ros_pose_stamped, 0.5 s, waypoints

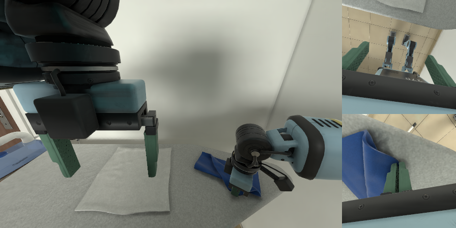R 482 -214 896, 7 -5 -100, -82 57 -8, 3. L 355 88 1142, 0 0 -100, 0 -100 0, 110. Camera 229 0 1277, 92 0 -38, 0 -100 0
right_pose: {position: {x: 0.4821, y: -0.2142, z: 0.8962}, orientation: {x: -0.461, y: 0.886, z: -0.038, w: 0.018}}
right_gripper: {position: 0.0028}
left_pose: {position: {x: 0.3550, y: 0.0880, z: 1.1418}, orientation: {x: 1.000, y: 0.001, z: 0.000, w: 0.001}}
left_gripper: {position: 0.1100}

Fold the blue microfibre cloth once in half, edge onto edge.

right_pose: {position: {x: 0.5062, y: -0.2480, z: 0.9442}, orientation: {x: -0.367, y: 0.930, z: -0.027, w: 0.012}}
right_gripper: {position: 0.0055}
left_pose: {position: {x: 0.3550, y: 0.0879, z: 1.1419}, orientation: {x: 1.000, y: 0.001, z: 0.000, w: 0.001}}
